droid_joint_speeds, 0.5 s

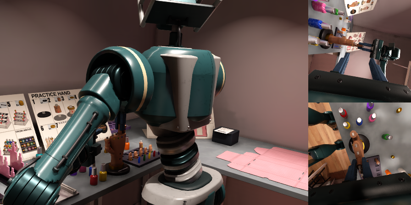R joints 106 39 -115 125 -87 71 -7, 351 -128 188, 0 0 -100, 100 0 0, 15. L joints -13 52 -36 130 137 -16 -18, 291 43 183, 38 -93 0, 0 0 100, 56. Torso joints 452. Base. Camera -479 772 527, 58 -79 -18, -79 -60 7

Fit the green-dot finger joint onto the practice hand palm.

[0.00, 0.00, 0.00, 0.00, 0.00, 0.00, 0.00, 0.75, 0.00, 0.00, 0.00, 0.00, 0.00, 0.00, 0.00, 0.49, 0.000, 0.000, 0.000, 0.000]
